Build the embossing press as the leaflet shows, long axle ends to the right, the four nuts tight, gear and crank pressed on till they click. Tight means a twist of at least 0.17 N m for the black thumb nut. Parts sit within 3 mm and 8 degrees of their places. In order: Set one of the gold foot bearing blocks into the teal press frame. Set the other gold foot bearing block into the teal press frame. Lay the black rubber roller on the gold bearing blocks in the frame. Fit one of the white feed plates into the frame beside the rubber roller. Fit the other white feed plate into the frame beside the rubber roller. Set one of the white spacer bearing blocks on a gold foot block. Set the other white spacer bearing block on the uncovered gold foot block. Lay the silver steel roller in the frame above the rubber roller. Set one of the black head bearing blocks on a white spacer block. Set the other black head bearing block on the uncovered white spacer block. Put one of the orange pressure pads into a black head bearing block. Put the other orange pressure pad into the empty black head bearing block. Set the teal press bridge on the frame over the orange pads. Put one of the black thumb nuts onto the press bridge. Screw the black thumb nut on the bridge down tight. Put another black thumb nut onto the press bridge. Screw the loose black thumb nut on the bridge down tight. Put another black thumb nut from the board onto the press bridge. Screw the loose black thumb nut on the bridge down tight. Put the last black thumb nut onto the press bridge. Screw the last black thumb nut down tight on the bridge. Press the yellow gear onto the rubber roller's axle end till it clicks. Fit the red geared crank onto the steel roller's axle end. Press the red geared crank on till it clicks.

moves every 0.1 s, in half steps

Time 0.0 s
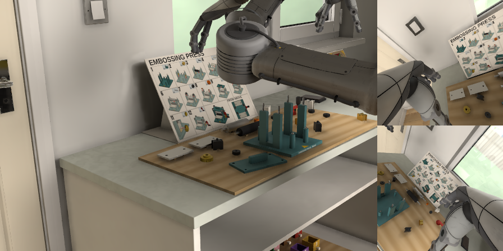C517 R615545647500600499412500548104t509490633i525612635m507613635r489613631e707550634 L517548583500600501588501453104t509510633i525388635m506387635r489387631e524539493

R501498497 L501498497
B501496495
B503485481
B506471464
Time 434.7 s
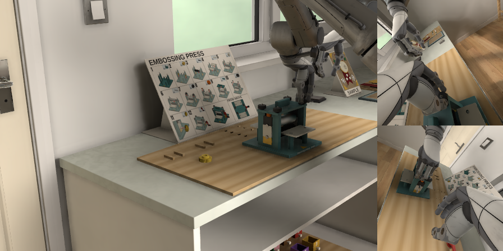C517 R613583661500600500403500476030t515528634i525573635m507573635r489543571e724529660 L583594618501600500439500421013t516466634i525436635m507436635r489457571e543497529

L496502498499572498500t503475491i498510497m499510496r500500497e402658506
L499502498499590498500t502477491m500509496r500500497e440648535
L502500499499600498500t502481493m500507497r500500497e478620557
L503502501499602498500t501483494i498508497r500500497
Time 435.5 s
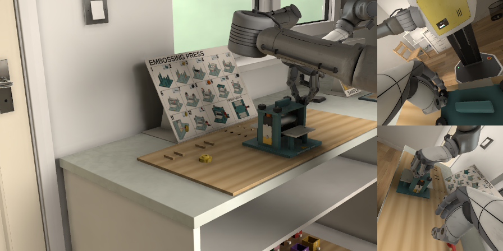C517 R613584662500600500403500476030t515528634i525573635m507573635r489543571e724529660 L583594620501600499410501544007t517461633i526434636m506443633r489456563e537536551

L501502490498584501500t500492498i499508498m501498501e551520563
L499502491498566501500t500493498i499506498r500498499e541514546
L500502493498538501500t500494499i499504499m501497501r500499500
L500504496t500495499m501499500r500500502
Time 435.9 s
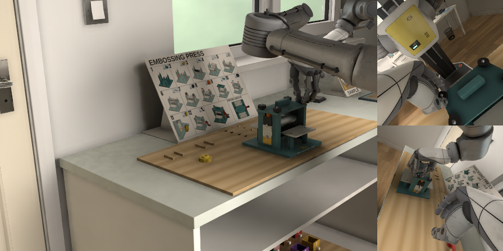C517 R612583661500600500403500475030t515528634i525573635m507573635r489543571e724529660 L584594619500600498439501580009t516463634i526437635m506439634r489454561e544538560

Lt500496499m500501500r500501503
Lr500501504
Lt500497499i499500500m500501500r500501504
hold
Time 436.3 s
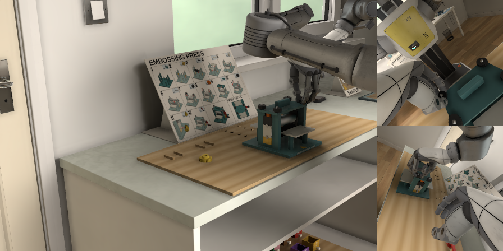C517 R612583661500600500403500475030t515528634i525573635m507573635r489543571e724529660 L583594619500600498441501581010t516464634i526437635m506437635r489455565e545538560

Li499502500m501502500r500501502
Lt501494499i499503499m501503499
Lt501493499m501502499r500500499
Li499503499m500503499
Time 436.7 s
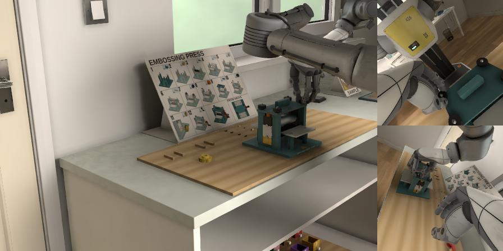C517 R612583661500600500403500476030t515528634i525573635m507573635r489543571e724529660 L583594619499600498441501581010t516463634i526437635m507437635r489456566e545538560

Lt500495499m500502499
Lt500496499i499502499m500501499
Lt500497499i499501499r500500501
Li499502500
Lt500496499m501502500r500500502
Lt501493498i499504499m501504499r501500500
Lt501492498m500503499r500500498
Lt501493499m500504499
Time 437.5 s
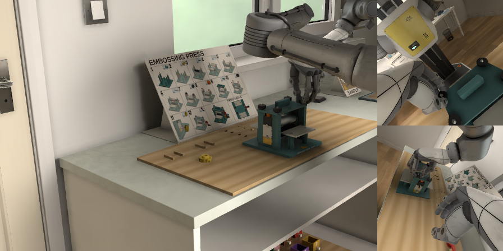C517 R612583661500600500403500476030t515528634i525573635m507573635r489543571e724529660 L583594619499600498441501581010t516463634i526437635m507437635r489456566e545538560

Lt500494499m500503499r500499498
hold
Li499502499m501501499
Lt500496499
Li499501500r500501501
Li499502500
L501504497502502499500t500495499
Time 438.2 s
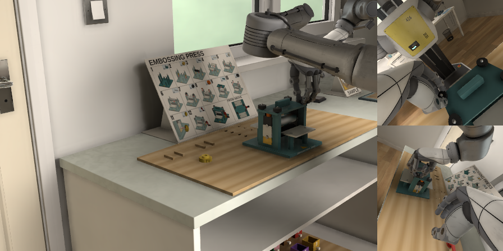C517 R612583661500600500403500476030t515528634i525573635m507573635r489543571e724529660 L583594619499600498441501581011t516463634i526436635m507437635r489455565e545538560

L501502497502506499500t500498499i499500500m500499500r500500502
L500500496500508500500t499503500i500495500m500495500r500501504
L501500497500486500500t499508500i500491500m500491501r500501506
L501498497500456500500t499508500m500492500
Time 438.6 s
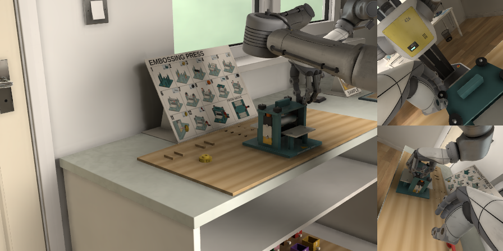C517 R613583661500600500403500476030t515528634i525573635m507573635r489543571e724529660 L584594619499600498440501580019t516467634i526431636m506432635r489457569e544538560

L500496496502428499500e460492456
L497496495502408499500m500498500e449480437
L498494497502398499500
L501492497502398499500e452470422
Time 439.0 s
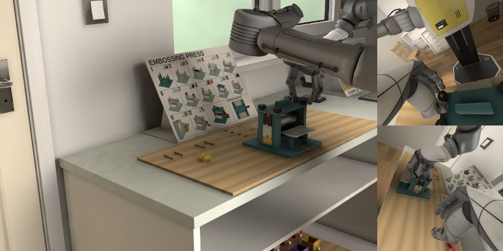C517 R612583661500600500403500476030t515528634i525573635m507573635r489543571e724529660 L583594619499600498407500537028t515472634i526427636m507427635r489457571e535534547

L501494497502398499500e462454420
L499494498503398498500e477434421
L498494497503398498500
L498496497503400498500e527388447
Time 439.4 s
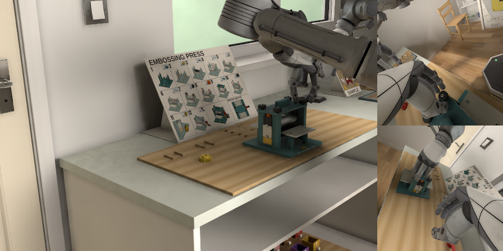C517 R612583661500600500403500476030t515528634i525573635m507573635r489543571e724529660 L582593619500600498407499462029t515472634i526427636m507427635r489457571e530520531

L501496497504414500500
L502494496504434500500
L501494497504462500500
L498494497503486501500
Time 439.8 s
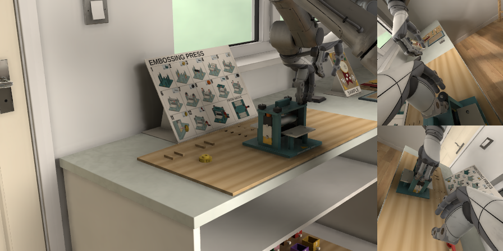C517 R613583661500600500403500476030t515528634i525573635m507573635r489543571e724530660 L583593618502600500444501417029t515472634i526427636m507427635r489457571e545495529

hold
hold
hold
hold
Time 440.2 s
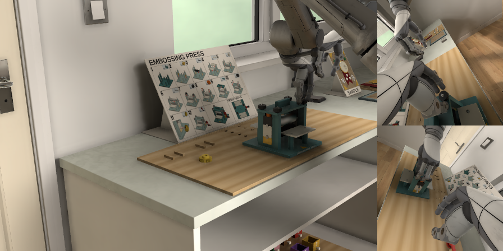C517 R612583661500600500403500475030t515528634i525573635m507573635r489543571e724530660 L582593618501600500445501416029t515472634i526427636m507427635r489457571e547493529

hold
L503498498
hold
hold
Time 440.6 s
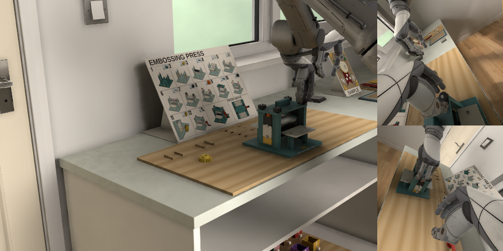C517 R612583661500600500403500476030t515528634i525573635m507573635r489543571e724530660 L582593618501600500445501416029t515472634i526427636m507427635r489457571e547493529

hold
L500502496t501497500i500504500m500503500
L499504494t501495500i500506500m500505500
Lm500505500
L501502497t501496500i500506500m500505500
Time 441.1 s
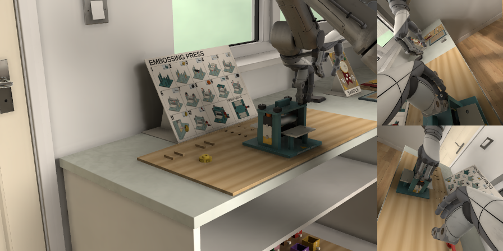C517 R612583661500600500403500476030t515528634i525573635m507573635r489543571e724530660 L582593618501600500445501416022t515469634i526432636m507430635r489457571e547493529

Lt500501500m500505500
L501502497499502498500t501489497i499506498m500505498r500500499
L501504497499520498500t502476492i498512496m500511495r500500497e437568491
L498502497500540500500t503469488i497514494m499513493
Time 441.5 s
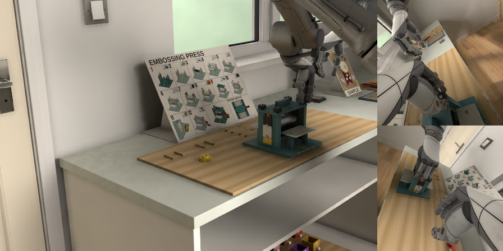C517 R613583661500600500403500476030t515528634i525573635m507573635r489543571e724529660 L583594618502600499440500420011t516464633i525439634m507437634r489457570e542498528

L495500499502562499500t503473490i498511496m499511495r500500497
L494500501502574499500t502477491i499507497r500500497e438632520
L496498505501568497500t502480492i499506498m500510496r500500497
L500500507501554497500t501483494i499506498r500500497
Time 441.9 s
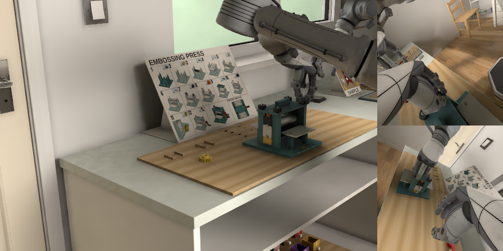C517 R612583661500600500403500476030t515528634i525573635m507573635r489543571e724529660 L582594617501600499410501456004t517459632i525443633m505435635r489457566e528523530

L501500506502532499500t501485495i499504499m501511496r500499497
Lt501488496i499503499m501510496r500499497
Lt500490497i499500500m501509497r500499497
Lt500493498m501509497
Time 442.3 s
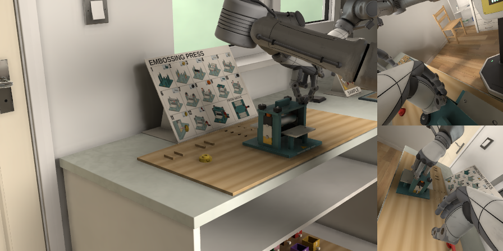C517 R612583661500600500403500475030t515528634i525573635m507573635r489543571e724529660 L582594617502600499405502469004t517459633i525445633m505434635r489456563e528527533

L501498506500504500500t500495499i500498501m501507498r500499498
L500500507500526500500t500496499i500498501e510518529
L500500507501552502500t500496499i500498501m501505498r499498499
L501502506501578502500t500496499r500499500
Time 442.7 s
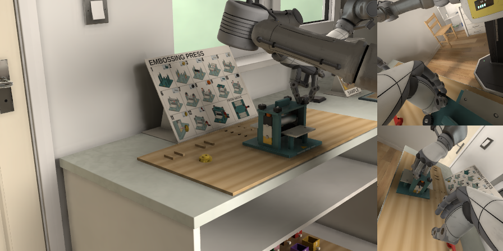C517 R613583661500600500403500476030t515528634i525573635m507573635r489543571e724530660 L583594618502600499402501482008t516462634i525441634m506435636r489455561e529531537

L502502503500596500500t500499500i500499501m501502500r500500502e542544584
L502502499498604501500i500501500r500502504
L503502498498604501500t500497499m500502499r500502504e561528585
L502502496498588501500t500497499m500502499r500501504
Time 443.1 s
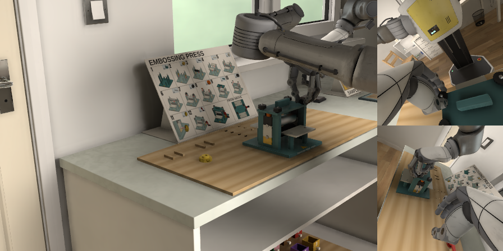C517 R613583661500600500403500476030t515528634i525573635m507573635r489543571e724529660 L583594619501600499414501550013t516465634i526437636m507436636r489455563e539538554

L502504499498568501500
L502502499498540501500t501495499i499503499r500500502
Lt501493499i499503499m500504499
Lt501492499i499504499r500500499
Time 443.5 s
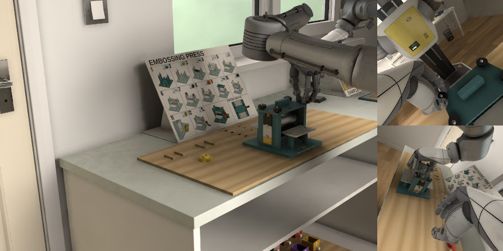C517 R612583661500600500403500475030t515528634i525573635m507573635r489543571e724529660 L584594619500600498441502581012t516465634i526438636m506437635r489456567e544540560

Li499504499r500499497
Lt501494498i499503499
Lt501495499i499500499m500501500r500500499
Lt500496499i499502499r500501501
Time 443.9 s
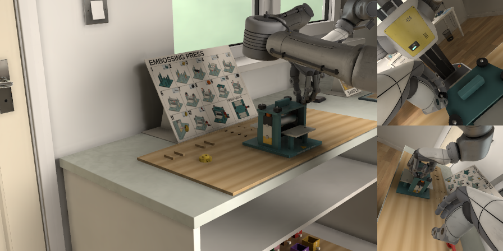C517 R612583661500600500403500476030t515528634i525573635m507573635r489543571e724529660 L584593619500600498441502581009t516464634i526439636m506438635r489455564e545540560

Lr500501502
Lr500501503
Lt500496500i499500500m501500500
Li499502500m501501500r500500502
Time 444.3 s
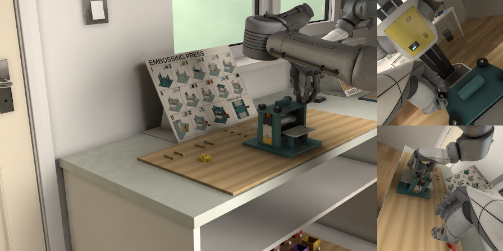C517 R612583661500600500403500476030t515528634i525573635m507573635r489543571e724529660 L584593619500600498441502581010t516465635i526439635m506438635r489456567e545540560

Lt500497499i499500500m501500500r500500502
Li499503500m500502500
hold
Lr500500501
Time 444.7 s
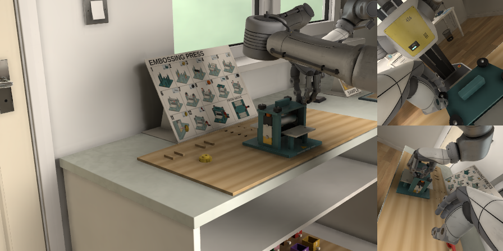C517 R613583661500600500403500476030t515528634i525573635m507573635r489543571e724529660 L584593619500600498441502581012t516465635i526438636m507438636r489456569e545540560

Lt500500499i500497500m500497500r500500501
Lt499505500i501489501m500491500r500500502
Lt499507500i501489500m500490499
Li499493499
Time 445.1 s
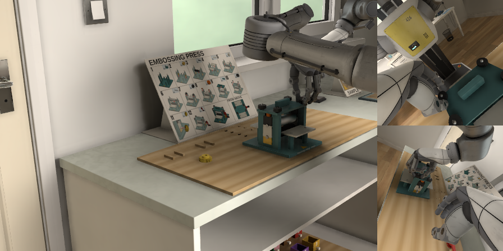C517 R612583661500600500403500476030t515528634i525573635m507573635r489543571e724529660 L584594619500600498441502581023t515469634i527430637m506430636r489456571e545540560

hold
hold
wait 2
L501502497500500500500
hold
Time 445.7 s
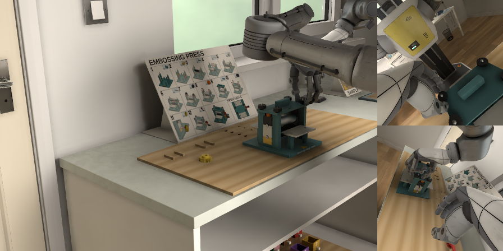C517 R612583661500600500403500476030t515528634i525573635m507573635r489543571e724529660 L584594619499600498441501581029t515472634i526427636m507427635r489456571e545540560

hold
L500494496e505496504
L500474496e506486503
L497452495500498500500e505474497
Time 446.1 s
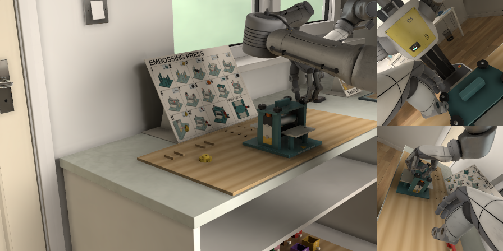C517 R612584661500600500403500476030t515528634i525573635m507573635r489543571e724529660 L584592619500600498441501581029t515472634i526427636m507427635r489456571e545538560

L491438489500492500500e498468489
L478446478500482500500e481474472
L459466466500472500500e463482452
L446486460500464500500e451492440
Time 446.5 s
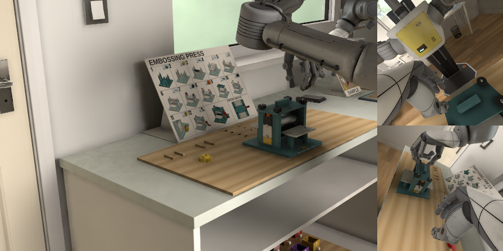C517 R613583661500600500403500476030t515528634i525573635m507573635r489543571e724529660 L577581614499600498429501570029t515472634i526427636m507427635r489456571e540532553

L446496460499464498500e452500438
L450498458499464498500e456498437
L450496458500464500500e459496434
R492496491t499496500i500504500m500504500 L447496457500464500500e461496430
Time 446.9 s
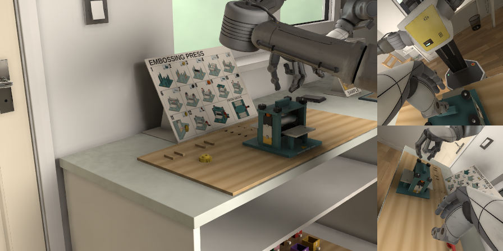C517 R612583661500600500403500476030t515528634i525573635m507573635r489543571e724529660 L565581605500600498412501548029t515472634i526427636m507427635r489456571e530530538

R470496473502506499500t499493500i500507500m500507500 L448498454500464500500
R447498457501512497500i500507500 L447498452500464500500
R427498443500514500500m500504500 L448494454500464500500
R418498435501516502500 L449494456499464498500e479496429
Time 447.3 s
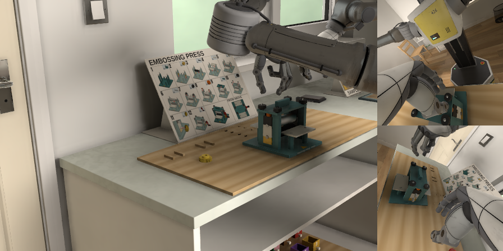C517 R599583652501600500401501484043t514521634i525581635m507580635r489543571e715529663 L553580596501600498402501522029t515472634i526427636m507427635r489456571e522529521

R418496432501516502500e411496515 L450498458501464497500e482496429
R417496430501518502500e404494510 L449502460500464500500e485498430
R414498432501518502500e396498508 L452504461500464500500e489500434
R411502434500518500500e387502501 L452502461500464500500
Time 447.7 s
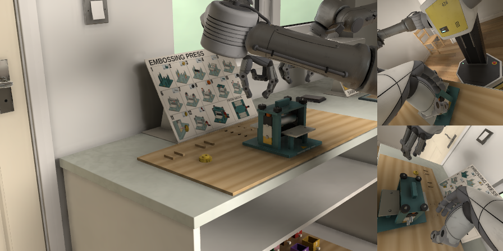C517 R583583639501600500400501496044t514521634i525581635m507581635r489543571e694528665 L544581588502600498400502497029t515472634i526427636m507427635r489456571e519528505

R409500435499516503500 L451500457500464500500
R408500433499516503500 L450500455501464502500
R408498433501518502500 L451498457501464502500
R410498437501518502500 L451494457500464500500
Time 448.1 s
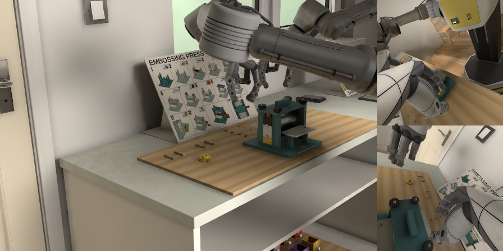C517 R563583625501600499400501509044t514521634i525581635m507581635r489543571e669528662 L532581579502600499405501470029t515472634i526427636m507427635r489456571e518528489

R413504442501518502500e392502461 L451494457500464500500e505494441
R416510443501518502500e396504457 L452498458500464500500e508494442
R416514443501518502500e397512451 L455500459500464500500e508498447
R417524445501518502500e399520446 L455500459500464500500
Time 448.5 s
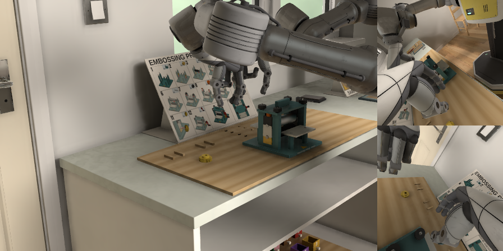C517 R541586611502600499403502524044t514521634i525581635m507581635r489543571e646529653 L519581569502600499419502442029t515472634i526427636m507427635r489456571e520527475

R418538446502518503500e404528443 L455498459501464502500
R423548448502516503500e410538441 L455496459501464502500
R429558449501516502500e414544437 L455496459500464500500
R432568452499516503500e424552438 L455496459498464501500
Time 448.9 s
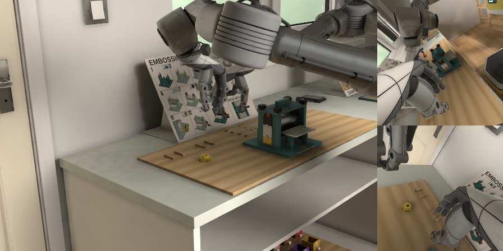C517 R524598600501600499407502536044t514521634i525581635m507581635r489543571e626535640 L509581559503600500438502422029t515472634i526427636m507427635r489456571e523526463

R437576456499516503500e430558436 L452496458498464501500
R445576461501514502500 L452496458501464502500
R449566465502512503500 L452498458501464502500
R458554471502510503500 L458500464500468500500
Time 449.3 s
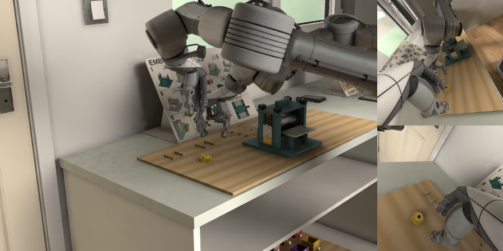C517 R511613591501600500411501545044t514521634i525581635m507581635r489543571e613547626 L497581550502600501462502408029t515472634i526427636m507427635r489456571e527527453

R470542480501508502500 L468506473498474501500
R484528488 L480508482499482503500
R495514496499502503500
L502498499
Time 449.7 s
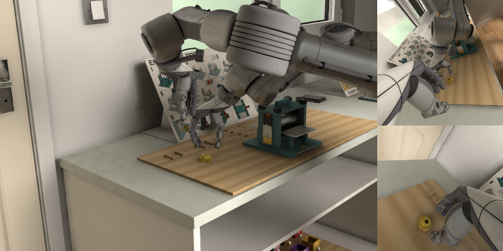C517 R507618589501600499412501548044t514521634i525581635m507581635r489543571e608552620 L493582546502600501472501404029t515472634i526427636m507427635r489456571e529527449

L503498501500500500500
hold
hold
hold
hold
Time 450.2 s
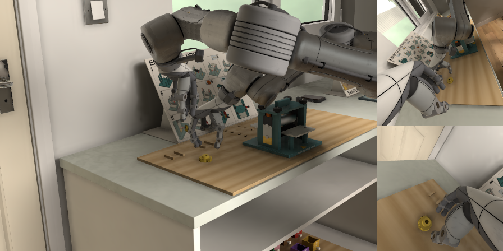C517 R507618589500600500412500548044t514521634i525581635m507581635r489543571e609553620 L493582546502600501472502404029t515472634i526427636m507427635r489456571e529527449

R505496501 L504496502
R506496503
L504498502
R503498501
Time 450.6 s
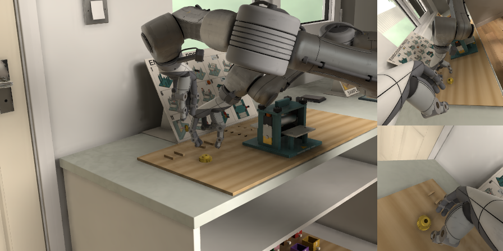C517 R508618589500600500412500548044t514521634i525581635m507581635r489543571e609552621 L493582547502600501472501404029t515472634i526427636m507427635r489456571e529527449

hold
R502498499
R498506489
R494518478
R495526475
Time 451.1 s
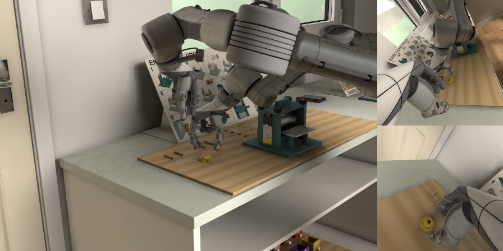C517 R507620588500600499412500548044t514521634i525581635m507581635r489543571e608554618 L493582547502600501472501404029t515472634i526427636m507427635r489456571e529527449

R497526483e488516479
R499524491
R502520499
R503512501
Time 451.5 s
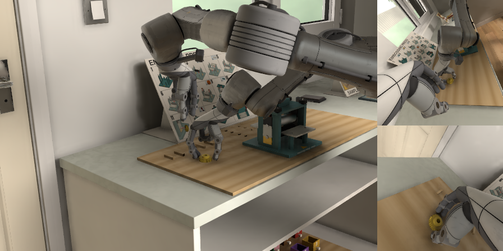C517 R506626585500600500412501548044t514521634i525581635m507581635r489543571e606557616 L493582547502600501472501404029t515472634i526427636m507427635r489456571e529527449

hold
R503502498
Rt500501500i500499500m500499500
Rt501505500i500496500m500495500
hold
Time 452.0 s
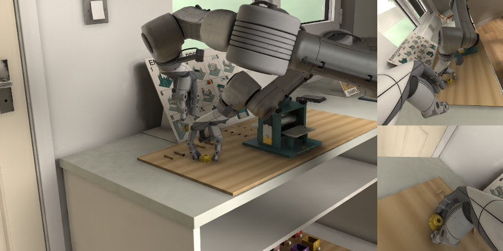C517 R506626585500600500412500548040t514522634i526580635m507578635r489543571e606557616 L493582547502600501472501404029t515472634i526427636m507427635r489456571e529527449

Ri500495500m500495500
Rt501503500i500495500m500495500
Rt500503500i500495500
Rt500503500i500495500m500498500
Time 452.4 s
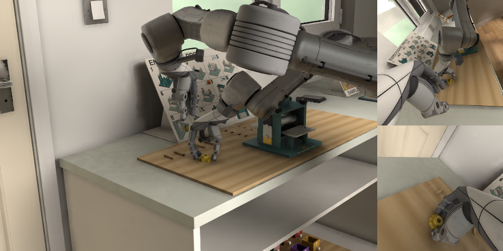C517 R506626585500600500412500548034t514525634i526577636m507573635r489543571e606557616 L493582547502600501472501404029t515472634i526427636m507427635r489456571e529527449

R504500500t501503500i500495500
R506484503i500497499m500498499
R510464506500502500500t501513497i499493498m500493498r500500498
R519436509500504500500t502523494i499491497m499488496r500500497
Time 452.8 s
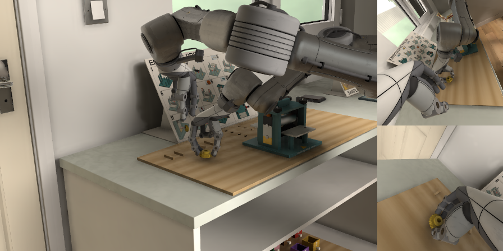C517 R507621586500600500413500549028t515528634i526573635m507571635r489543570e607555617 L493582547502600501472502404029t515472634i526427636m507427635r489456571e529527449

R531414514500506500500t502521494i499492498m499490496e517442525
R542402517499508498500t501518495i499491498m500490497r500500497e521432527
R551400519501510497500t501516496i499492498m500491497r500500497e527434530
R563406524501510497500t500514497i499493499m500492498r500500497e532438535
